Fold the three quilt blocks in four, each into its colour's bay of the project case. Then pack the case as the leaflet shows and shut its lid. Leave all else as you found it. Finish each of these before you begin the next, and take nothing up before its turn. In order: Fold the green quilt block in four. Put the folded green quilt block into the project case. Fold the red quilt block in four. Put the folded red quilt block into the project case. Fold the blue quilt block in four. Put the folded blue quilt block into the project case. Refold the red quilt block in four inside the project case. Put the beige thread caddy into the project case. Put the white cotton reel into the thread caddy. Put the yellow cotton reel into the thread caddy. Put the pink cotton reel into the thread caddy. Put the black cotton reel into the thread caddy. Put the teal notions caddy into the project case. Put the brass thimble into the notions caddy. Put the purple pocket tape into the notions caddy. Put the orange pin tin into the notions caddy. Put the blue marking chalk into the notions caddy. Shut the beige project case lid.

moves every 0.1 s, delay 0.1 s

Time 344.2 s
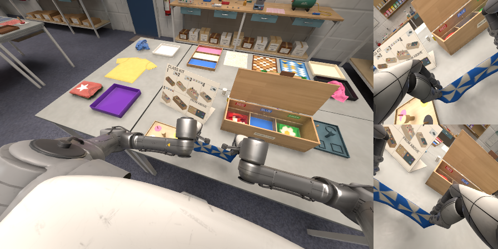C554 R560647315496599490537510592000t516538635i522553635m507554637r489551632e630604253 L513647333497600491464490407000t517459635i525445636m506447636r489449632e420621316 E520554

Rt503528489 L498499500t503473489
Rt503528489 Lt503473489
Rt503528489 Lt503473489
Rt503528489 Lt503473489
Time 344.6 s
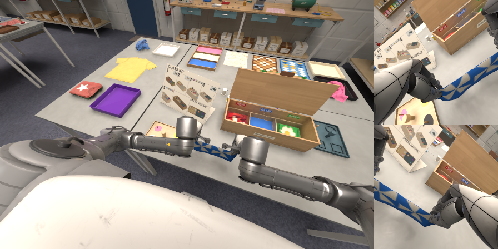C554 R560647315496599490537511592000t516538635i522553635m507554637r489551632e630603253 L513647333497599490464490407000t517459635i525445636m506447636r489449632e421621316 E520554

Rt503528489 Lt503474489
Rt503528489 Lt503474489
Rt503528489 Lt503474489
Rt503528489 Lt503474489
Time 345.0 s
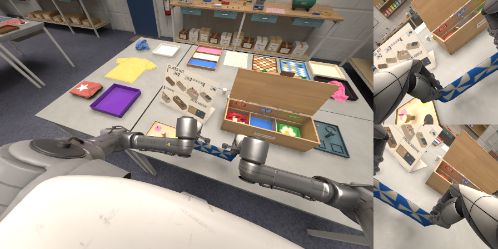C554 R560647315496599490537511592000t516538635i522553635m507554637r489551632e630603253 L513647333497599490464490407000t517459635i525445636m506447636r489449632e421621316 E520554

Rt503528489 Lt503474489
Rt503528489 Lt503474489
Rt503528489 Lt503474489
Rt503528489 Lt503474489
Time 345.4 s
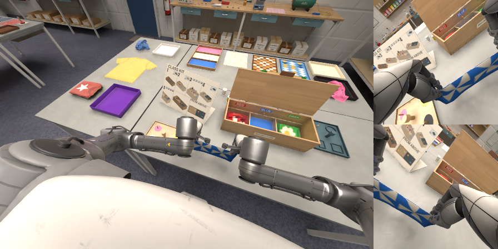C554 R560647315496599490537511592000t516538635i522553635m507554637r489551632e630603253 L513647333497599490464490407000t517459635i525445636m506447636r489449632e421621316 E520554

Rt503528489 Lt503474489
Rt503528489 Lt503474489
Rt503528489 Lt503474489
Rt503528489 Lt503474489
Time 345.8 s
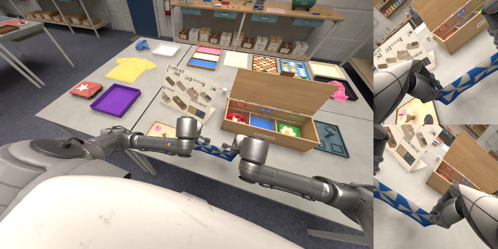C554 R560647315496599490537511592000t516538635i522553635m507554637r489551632e630603253 L513647333497599490464490407000t517459635i525445636m506447636r489449632e421621316 E520554

Rt503528489 Lt503474489
Rt503528489 Lt503474489
Rt503528489 Lt503474489
Rt503528489 Lt503474489
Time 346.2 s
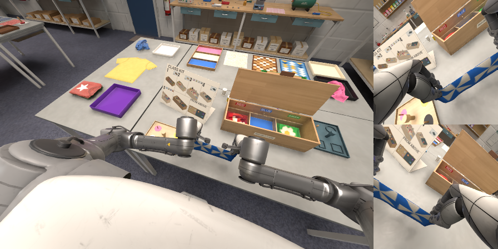C554 R560647315496599490537511592000t516538635i522553635m507554637r489551632e630603253 L513647333497599490464490407000t517459635i525445636m506447636r489449632e421621316 E520554

Rt503528490 Lt503474489
Rt503528490 Lt503474489
Rt503528490i499485494 Lt503474489
Rt503528489 Lt503474489
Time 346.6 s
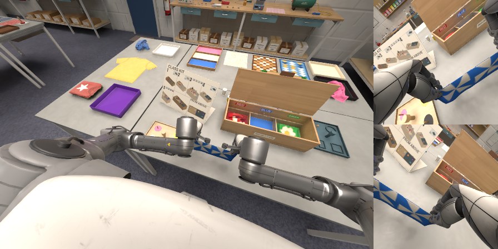C554 R560647315496599490537511592000t516538635i522554635m507554637r489551632e630603253 L513647333497599490464490407000t517459635i525445636m506447636r489449632e421621316 E520554

Rt503528489 Lt503474489
Rt503528489 Lt503474489
Rt503528489 Lt503474489
Rt503528489 Lt503474489
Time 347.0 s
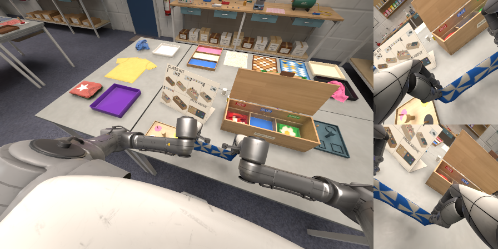C554 R560647315496599490537511592000t516538635i519554635m507554637r489551632e630603253 L513647333497599490464490407000t517459635i525445636m506447636r489449632e421621316 E520554

Rt503528489 Lt503474489
Rt503528489 Lt503474489
Rt503528489 Lt503474489
Rt503528489 Lt503474489
Rt503528489 Lt503474489
Rt503528489 Lt503474489
